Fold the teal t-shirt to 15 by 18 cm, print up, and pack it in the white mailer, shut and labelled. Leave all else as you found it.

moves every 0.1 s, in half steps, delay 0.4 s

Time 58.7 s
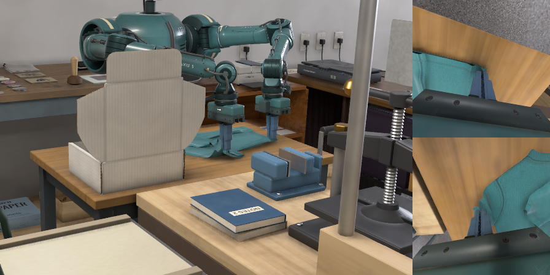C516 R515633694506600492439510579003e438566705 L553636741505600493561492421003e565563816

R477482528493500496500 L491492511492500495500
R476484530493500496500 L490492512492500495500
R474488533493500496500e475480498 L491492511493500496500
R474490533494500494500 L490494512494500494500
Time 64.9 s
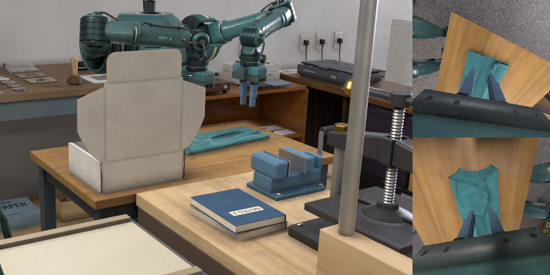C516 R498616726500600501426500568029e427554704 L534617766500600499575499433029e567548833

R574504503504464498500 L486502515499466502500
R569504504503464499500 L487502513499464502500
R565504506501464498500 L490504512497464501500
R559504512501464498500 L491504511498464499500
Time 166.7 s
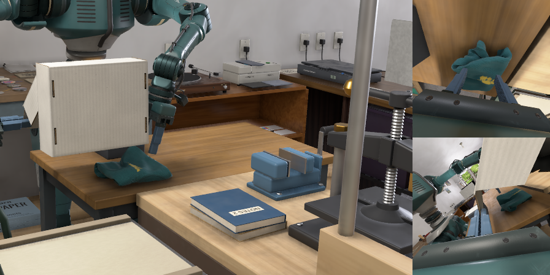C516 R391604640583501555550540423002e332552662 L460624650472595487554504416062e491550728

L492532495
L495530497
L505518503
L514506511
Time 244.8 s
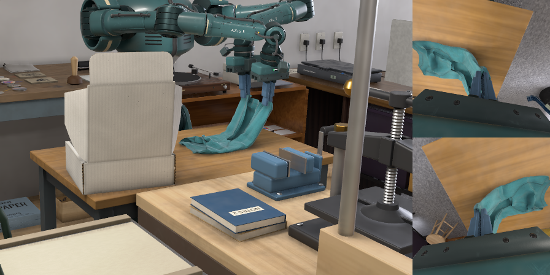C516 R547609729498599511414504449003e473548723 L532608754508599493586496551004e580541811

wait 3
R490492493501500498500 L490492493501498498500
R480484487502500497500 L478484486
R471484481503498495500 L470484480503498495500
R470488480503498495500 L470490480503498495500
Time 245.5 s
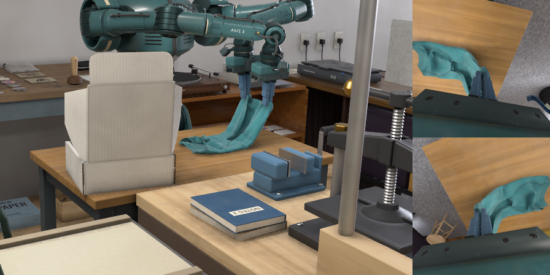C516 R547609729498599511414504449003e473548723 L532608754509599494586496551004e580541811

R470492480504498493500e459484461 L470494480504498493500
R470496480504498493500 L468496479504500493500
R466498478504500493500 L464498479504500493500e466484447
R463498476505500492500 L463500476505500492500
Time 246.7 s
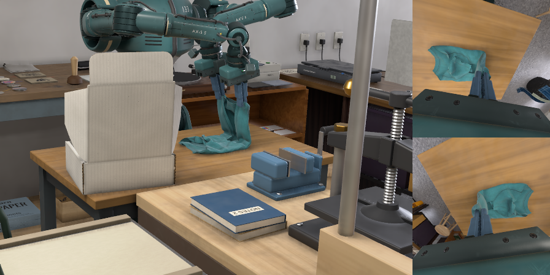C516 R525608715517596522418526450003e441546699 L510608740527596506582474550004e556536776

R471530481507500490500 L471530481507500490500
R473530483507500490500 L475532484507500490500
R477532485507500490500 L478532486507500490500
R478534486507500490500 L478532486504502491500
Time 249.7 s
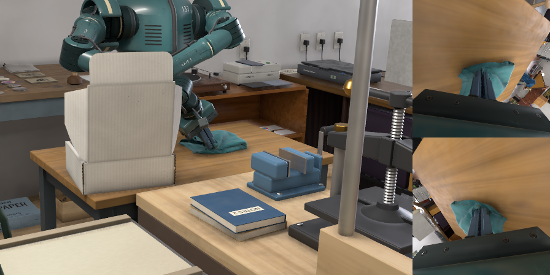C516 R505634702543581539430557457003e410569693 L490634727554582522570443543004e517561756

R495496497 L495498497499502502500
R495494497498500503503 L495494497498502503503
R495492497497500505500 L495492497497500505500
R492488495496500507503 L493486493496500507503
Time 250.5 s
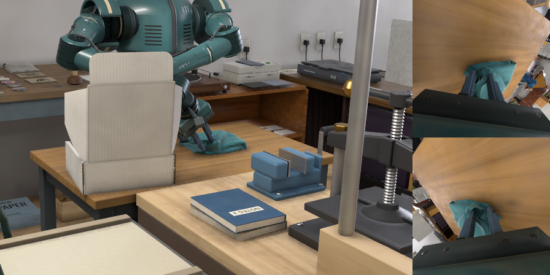C516 R502633701541583537428554456030e408567693 L487632725551583520572445543029e517564756

R502470501491500513500 L502470501491500513500
R510470507491500513504 L510470507491500513504
R519468515490500515500 L520468513491500513500
R527468520490500515503e550462504 L529466519490500515503
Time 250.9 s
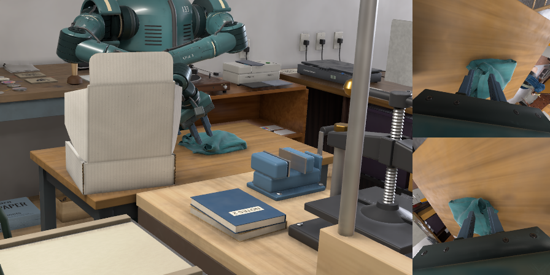C516 R500627699533589532424545453036e410562692 L485627724543589515576455547035e522561757

R534470525490500515500e562462507 L535468523490500515500
R539472525492500516504e564470511 L537472527493500515504
R539478525493500515500e565478514 L537480527493500515500
R537484527491500513500e563478517 L536486526491500513500
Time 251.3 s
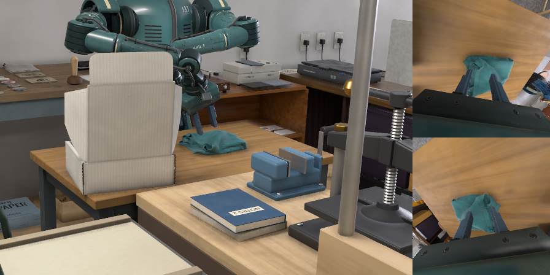C516 R504620702523594525420533451043e418555692 L489620726533594508580467549042e534557760

R534494525491500513500 L534492525491500513500
R532498523492498512504 L535498523494500513504
R535502523492498512500 L535502523495500511500
R535504523492500512500 L534504525493500510500
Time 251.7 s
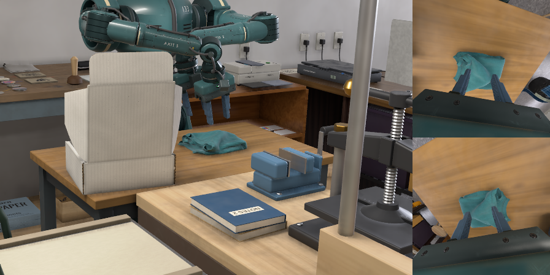C516 R512616707513597520416521449047e431549695 L497615732523597502583479551046e549555768

R536504526492500512500 L536504526492500512500e550502552
R537506527493500510505 L536506526492498512505
R537510527493500510500 L537510527493498510500
R534512525493500510500 L534512525496500509500
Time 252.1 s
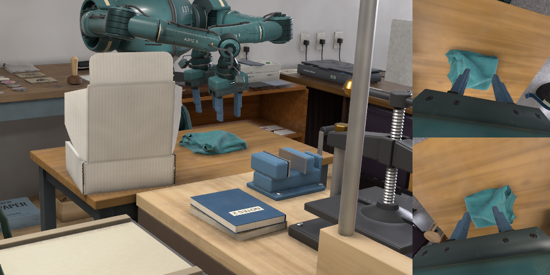C516 R519616712503599514415510448051e444548700 L504615737514599497585489552050e561556777

R522508517 L523508515
L508502505499500502500
hold
hold
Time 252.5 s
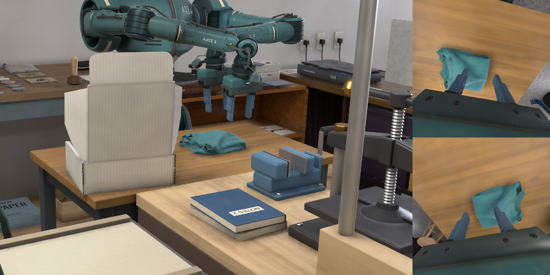C516 R527617717495599509415501448056e456549707 L512617742506600492585499552055e571558789

R502510501496500502500e506496506 L500508500498500503500
R502518501496500507497e511500512 L503518499497500505497
R502526501495500508500e521508516 L503526499496500507500
R500530500495500508500 L503530499493500510496
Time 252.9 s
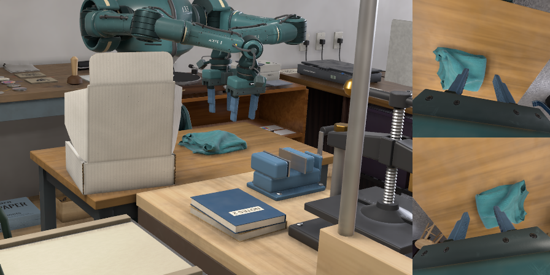C516 R528618718495599509415500448056e458549708 L513617743505600492585500552055e572558791

R501534503493500510500 L503534499493500510500
R501536503493500510497 L503536499493500510500
R501536506493498510500 L503536499493500510500
R499536504492498512500 L503536502492498512497
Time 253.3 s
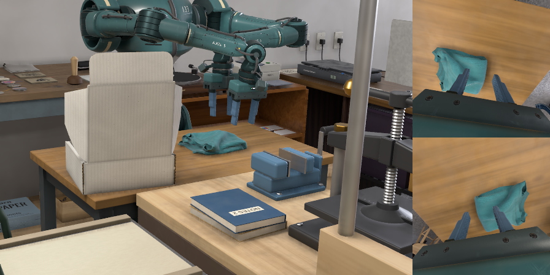C516 R528623718489599505415494448053e462551711 L514622742500599488585506552051e574562794

R501534503493500510500 L502534501492498512500
R501532503493500510500 L503530499493500510500
R502528501495500508500 L503526499495500508500
R501522503496500507497 L502522501496500507500
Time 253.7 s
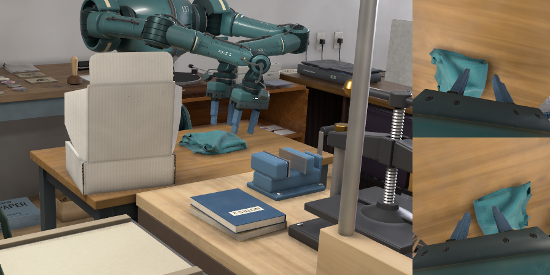C516 R528631719481598500416484448050e467556715 L514630742492598484584516552048e576568800

R501512503
hold
L500500500
hold
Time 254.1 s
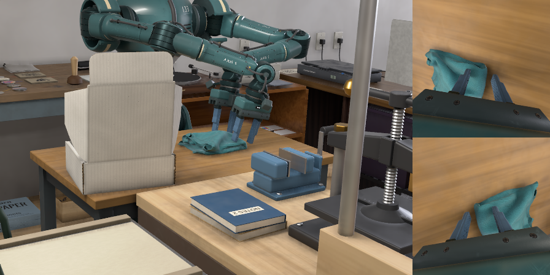C516 R529637719475597497417477449047e471560720 L515636742485597480583523551048e577572804

hold
hold
R501504498 L500504500
R501508498 L500508500
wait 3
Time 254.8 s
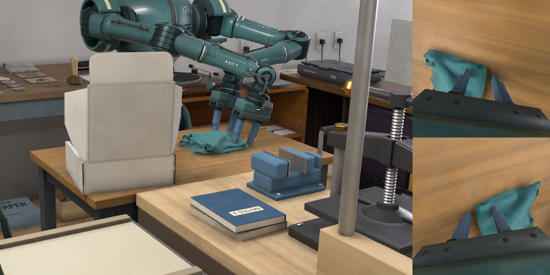C516 R529637720474597496417476449047e472561721 L515636742485597479582524551048e577572805

R500502500 L500502500
R500504500 L500504500
L500504500
hold
hold
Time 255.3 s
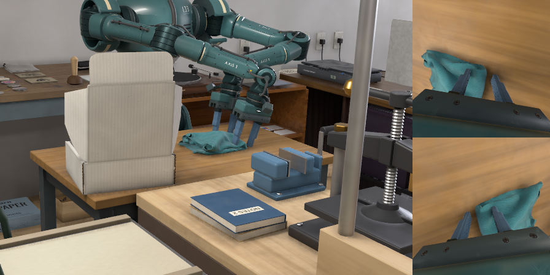C516 R529638720474597496417476449047e472562721 L515637742485597479582524551048e577573805

R499504502 L500502500
R500506500 L500504500
L500504500
hold
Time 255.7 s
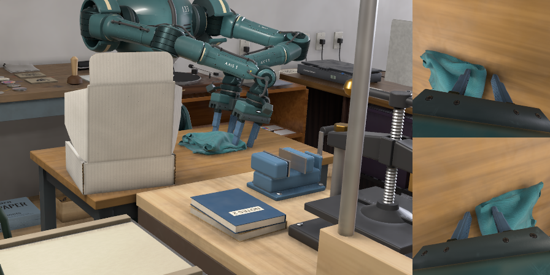C516 R529639720474597496417476449047e472562721 L515638742485597479582524551048e577573805

hold
R497504498499500502495 L499502497499500502495
R495504497 L496502495
R492504495499500502495 L493502496e499496494
R490502493499500502495 L492500495499500502495
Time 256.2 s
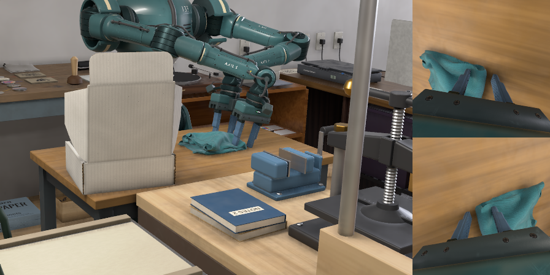C516 R529639720475597496417476449046e472562721 L515638742485597479583523551048e577573805

R492502495500500500495 L492500495500500500500
R493500496501500498495 L493500496502500497495
R493500496504500493495e484488480 L496498495504500493500
R494498494508500488495 L496498495507500490495
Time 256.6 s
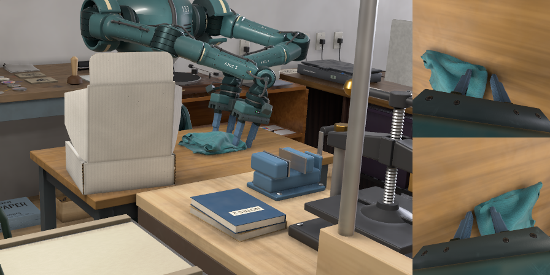C516 R528639719474597496418476449037e471562720 L514638742485597479582524551038e577573804

R494498494510500485495 L493498496510500485500
R495498497511500483495 L493500496511500483495
R493498496511500483495 L495500497511500483500
R495498497510500485495 L495500497511500483495
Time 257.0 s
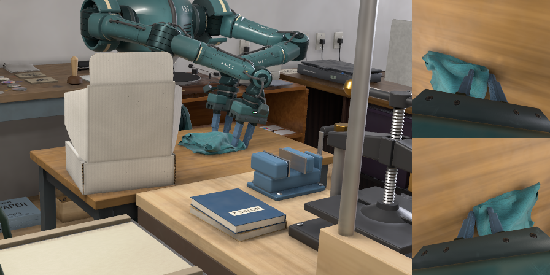C516 R526639718479598498417481448027e468560716 L512638741489598482583519552028e575572799

R497500498508500488495 L495498497508500488500
R498500499505500492495 L498500499505500492495
R500500500503500495495
L500502500501500498495
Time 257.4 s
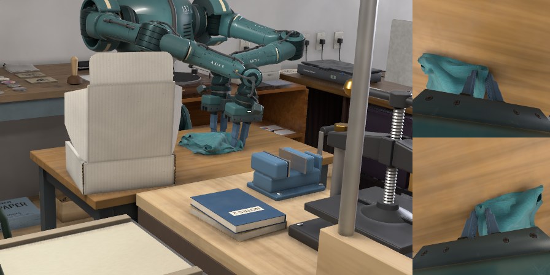C516 R525638717491599506415495447017e460559709 L511638740502599489585504553019e570571790

R498502499500500500497
L498502499500500500497
hold
R501502498
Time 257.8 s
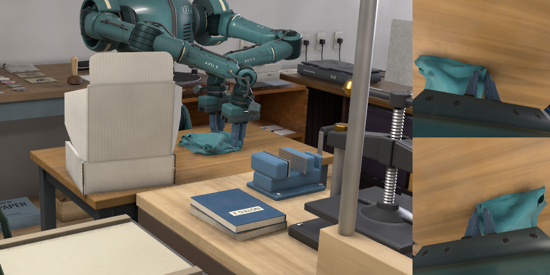C516 R525638717495600508415500447010e457559707 L511637740506600492585500553011e568570788

R501502498502500501497
R500502500502500501505 L500502500499500502497
R500502500500500500505 L500502500499500502505
L502504501500500500505
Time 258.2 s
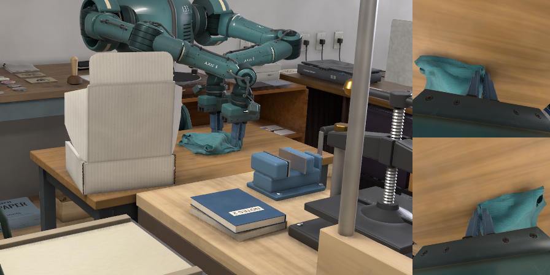C516 R525638717495600508415500447008e457559707 L511637740506599492585499553008e568570788

hold
R498498499 L500500500
R497482498 L497486498
R493466496e491474492 L493468496
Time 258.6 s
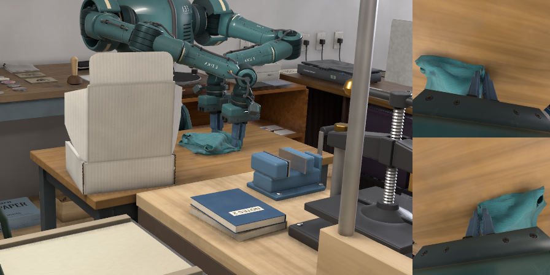C516 R525638717495599509415500447007e457559707 L511637740505599491585500553008e568570788

R492456495e488468492 L490458493e499490494
R490456493e488470492 L491456492e496470488
R491456492 L491456492e496468488
R489454491 L489454491e493470486
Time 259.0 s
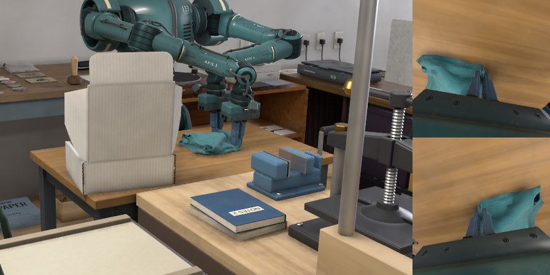C516 R524635717495600509415500447007e456557706 L510634739506599492585500553008e568568787

R488454492 L487454491
R489454491 L488454490
R486450489500502500500 L490450489
R484450487500506500500 L489450488502504501500
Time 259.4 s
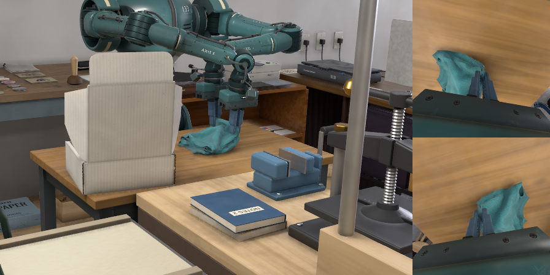C516 R522625715495600509415500447007e453551704 L508624738506599491585500553008e567563785

R482446484500508500500e477466492 L489446488500508500500
R480446482499512502500e476464494 L490446486500512500500
R480446480499514502500e476468494 L491446485500516500500
R480450480502516501500e471474493 L493450486500516500500
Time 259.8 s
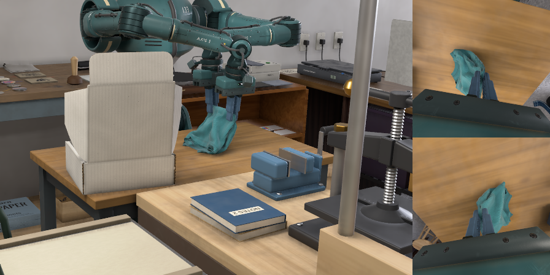C516 R519615713496600508414501448007e448545702 L505614736505600492586500552008e565558782

R478454479502518501500 L495454485500516500500
R480460480500518500500 L497460486500518500500
R483468479500520500500 L500468486500520500500
R484472480500520500500 L500474486500522500500
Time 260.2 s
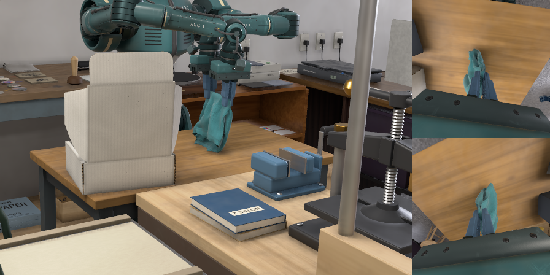C516 R515603709496600509410500457007e443539701 L503602733504600491590500543008e563551780

R485474479500522500500 L504476483498524499500
R484476477500526500500 L505476484498526499500
R482478476500530500500 L506476483501528498500
R481478478501530498500e472484496 L509478479501530498500
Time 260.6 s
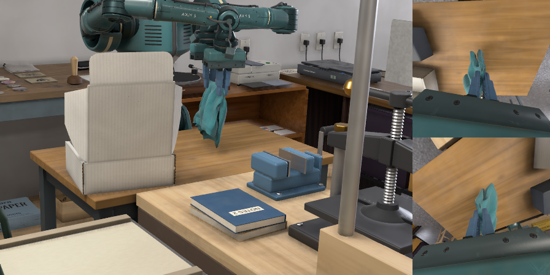C516 R511596705497600510404500471007e437535699 L503595730503600491596500529008e562548779

R479478477501532498500e471482498 L511480479499530497500
R480480475499534497500 L511480479499532497500
R482482476499534497500 L512482477499534497500
R481482478499536497500 L515482474499536497500
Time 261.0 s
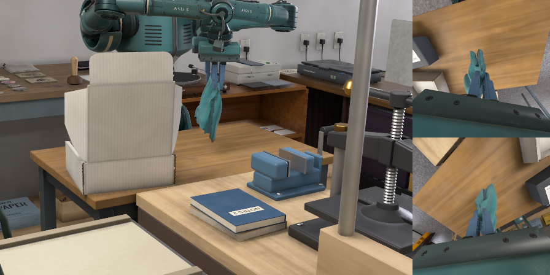C516 R507591700500599510400501491007e432532699 L504590726502600491600499509007e561546779

R481484481501536498500 L515484474498536496500
R483484479498536499500 L515484474498536496500
R483484482498536499500e476486501 L516486472499536494500
R485484483499536497500e475482503 L517486470499536497500
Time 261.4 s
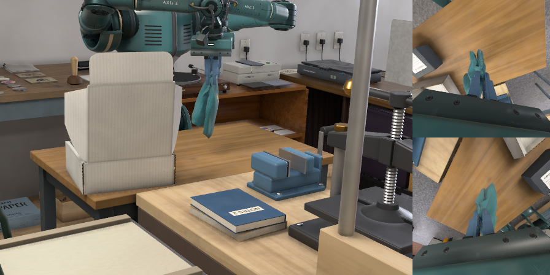C516 R502586695505599509401503517007e425530698 L507586721501599490599498484007e560545778

R487486484499536497500 L514486471499536497500
R487486487499534497500 L514486471498536496500
R489488488498532499500 L517486470498534496500
R489486488498532499500 L516486472497532498500
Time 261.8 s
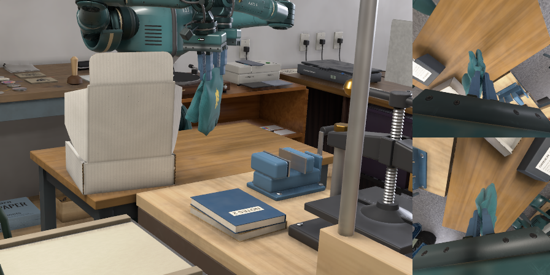C516 R499583691509599507409505542007e420527698 L510582715500599489591495458007e559544776

R492488490498530499500 L513488473497530498500
R494488491498530499500 L513488473498528496500
R495488492498526499500 L514488475499526497500
R497488493498524499500e495484508 L513490480498524499500
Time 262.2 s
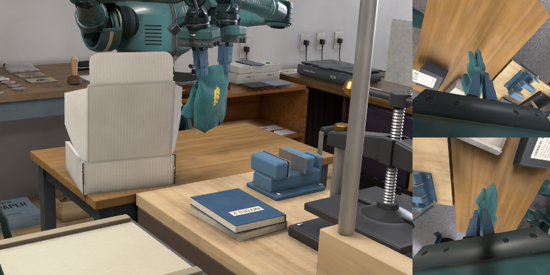C516 R496580688512599503423507563007e416526698 L513579709499599488577493437007e557544775

R501490496498520499500 L512490482498522499500
R502488497498518499500 L512490482498518499500
R502490497498516499500 L511490483498516499500
R502492497498514499500 L510492488498514499500
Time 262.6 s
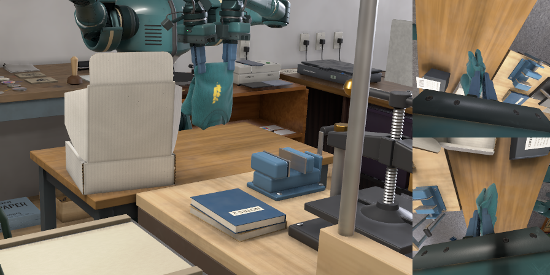C516 R495578687513599500437508577007e414523699 L516577704498599487564491423007e554543773

R501496498500510500500 L507496493
R501498498500504500500 L502498497500504500500
hold
R500500500
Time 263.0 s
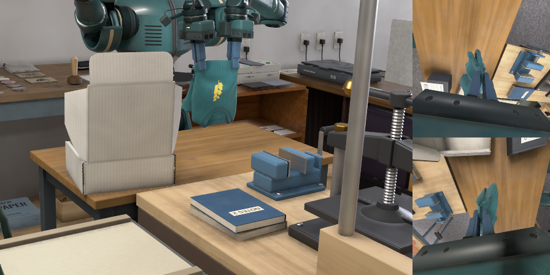C516 R496576686514599497446510584007e414522700 L518575700497599486553490416007e553542772

hold
hold
hold
hold
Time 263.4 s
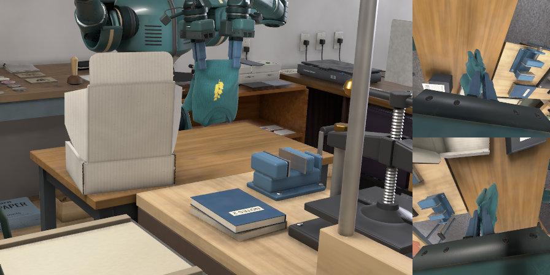C516 R496575686514599497448510585007e414521700 L518575700496599486552490415007e553542772

hold
hold
hold
hold
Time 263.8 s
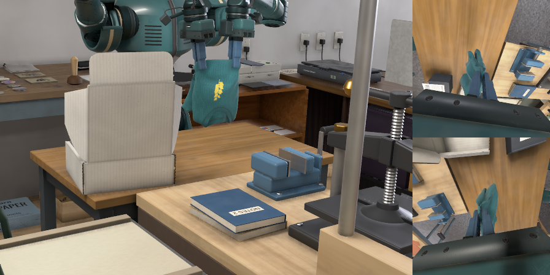C516 R496575686514599497448510585007e414521700 L518575700497599486552490415007e553542772

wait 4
B500499500
B501496498
B501491497
B502485495
B503480493
B503476491
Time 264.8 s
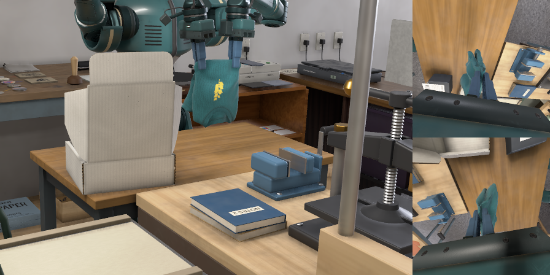C516 R495575685514599497448510585007e414521700 L518575699496599486552490415007e552542771

B504472490
B504469489
B505467488
B505465487
